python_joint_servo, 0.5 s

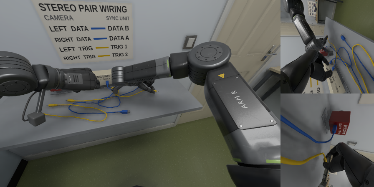R joints 115 13 -119 84 68 -112 67, 538 -208 40, -31 -72 -62, 92 -40 0, 1, tips 15 36 124, 16 59 126, 6 45 63, -10 41 57, -22 41 52. L joints 103 50 -77 120 78 -53 -29, 503 89 132, 71 0 -71, 0 100 0, 10, tips 15 -29 125, 15 -64 125, 6 -44 74, -10 -40 66, -21 -40 60. Torso joints 231. Base. Camera 129 -20 396, 73 -20 -65, -24 -97 3
right.servo_j([2.001, 0.223, -2.070, 1.462, 1.189, -1.953, 1.167])
right.gripper.move(0.001)
right.move_thumb(0.015, 0.036, 0.124)
right.move_index(0.016, 0.059, 0.126)
right.move_middle(0.006, 0.045, 0.063)
right.move_ring(-0.010, 0.041, 0.057)
right.move_little(-0.022, 0.041, 0.052)
left.servo_j([1.792, 0.880, -1.349, 2.088, 1.356, -0.929, -0.506])
left.gripper.move(0.010)
left.move_thumb(0.015, -0.029, 0.125)
left.move_index(0.015, -0.064, 0.125)
left.move_middle(0.006, -0.044, 0.074)
left.move_ring(-0.010, -0.040, 0.066)
left.move_little(-0.021, -0.040, 0.060)
torso.move(0.231)
base.move(0.000, 0.000, 0.000)

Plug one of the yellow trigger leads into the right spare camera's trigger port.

right.servo_j([2.116, 0.376, -2.127, 1.797, 1.034, -1.724, 1.076])
right.gripper.move(0.000)
right.move_thumb(0.015, 0.046, 0.121)
right.move_index(0.018, 0.049, 0.123)
right.move_ring(-0.010, 0.042, 0.057)
right.move_little(-0.021, 0.041, 0.051)
left.servo_j([1.789, 0.880, -1.350, 2.087, 1.355, -0.928, -0.506])
left.move_thumb(0.015, -0.029, 0.124)
left.move_index(0.015, -0.065, 0.125)
left.move_middle(0.007, -0.043, 0.074)
left.move_little(-0.021, -0.039, 0.059)
